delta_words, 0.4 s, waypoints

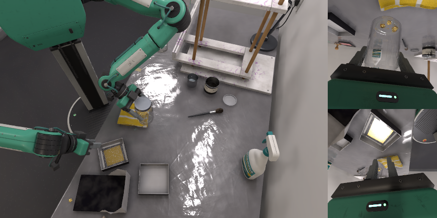R -289 794 313, 40 85 33, -86 22 47, 24. L -95 809 479, 70 65 -31, 41 0 91, 81. Camera 948, -1 86 52, 100 1 0

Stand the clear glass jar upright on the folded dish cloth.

R right 0 L left 62 down 15 away 60 tipaway 0 close 15
